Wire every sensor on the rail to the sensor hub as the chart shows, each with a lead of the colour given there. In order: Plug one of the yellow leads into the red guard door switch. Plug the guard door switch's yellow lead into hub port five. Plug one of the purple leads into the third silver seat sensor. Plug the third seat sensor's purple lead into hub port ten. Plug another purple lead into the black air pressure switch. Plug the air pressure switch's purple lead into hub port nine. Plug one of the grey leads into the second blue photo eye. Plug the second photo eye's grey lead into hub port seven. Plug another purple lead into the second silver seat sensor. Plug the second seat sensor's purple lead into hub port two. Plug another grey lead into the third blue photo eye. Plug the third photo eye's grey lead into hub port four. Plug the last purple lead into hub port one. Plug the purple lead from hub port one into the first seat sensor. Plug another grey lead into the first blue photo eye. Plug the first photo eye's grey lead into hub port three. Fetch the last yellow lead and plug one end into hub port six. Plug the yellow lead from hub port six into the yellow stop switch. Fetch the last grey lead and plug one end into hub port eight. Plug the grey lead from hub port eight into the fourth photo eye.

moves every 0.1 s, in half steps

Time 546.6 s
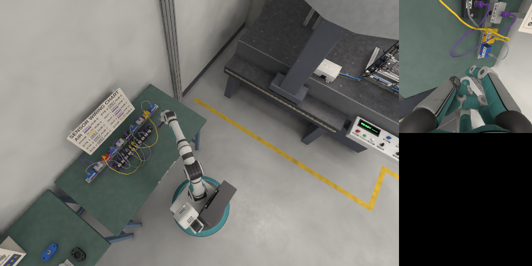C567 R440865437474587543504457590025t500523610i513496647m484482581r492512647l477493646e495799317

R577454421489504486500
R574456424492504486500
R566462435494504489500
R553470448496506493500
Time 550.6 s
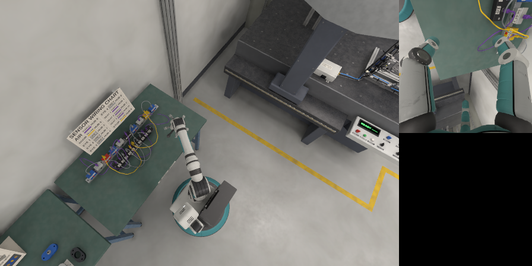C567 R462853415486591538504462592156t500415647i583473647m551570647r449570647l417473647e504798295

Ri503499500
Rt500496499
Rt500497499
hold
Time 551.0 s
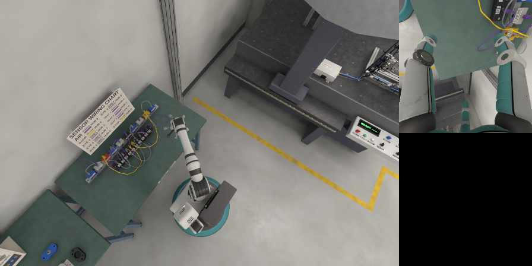C567 R462853415486591538504462592158t500410647i586472647m553573647r447572647l414472647e504798295

hold
hold
hold
hold
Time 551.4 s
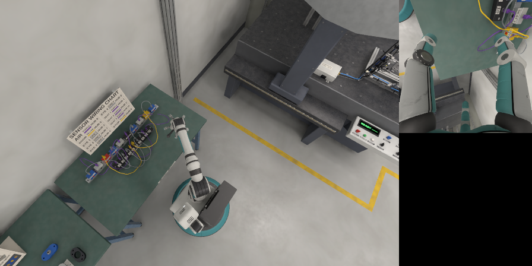C567 R462853415486591538504462592158t500410647i586472647m553573647r447572647l414472647e504798295

hold
hold
hold
hold
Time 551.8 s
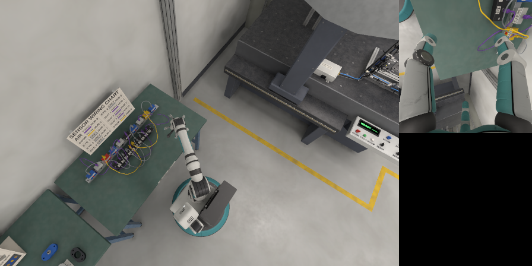C567 R462853415486591538504462592158t500410647i586472647m553573647r447572647l414472647e504798295

done
